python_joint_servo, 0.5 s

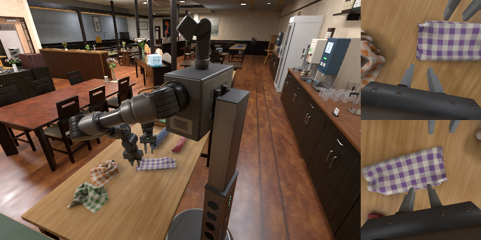R joints 68 3 -108 79 -58 -7 37, 417 14 70, -15 19 -97, 79 61 0, 32. L joints 69 29 -117 108 -47 -31 95, 399 159 70, 10 -17 -98, -90 -44 -2, 33. Torso joints 910. Base. Camera -329 749 841, 49 -75 -45, -83 -55 0
right.servo_j([1.182, 0.053, -1.892, 1.384, -1.010, -0.124, 0.642])
right.gripper.move(0.032)
left.servo_j([1.211, 0.504, -2.041, 1.889, -0.816, -0.540, 1.666])
left.gripper.move(0.033)
torso.move(0.910)
base.move(0.000, 0.000, 0.000)

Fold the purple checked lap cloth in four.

right.servo_j([1.186, -0.064, -1.903, 1.078, -0.993, 0.028, 0.501])
right.gripper.move(0.033)
left.servo_j([1.151, 0.548, -2.006, 1.911, -0.743, -0.617, 1.769])
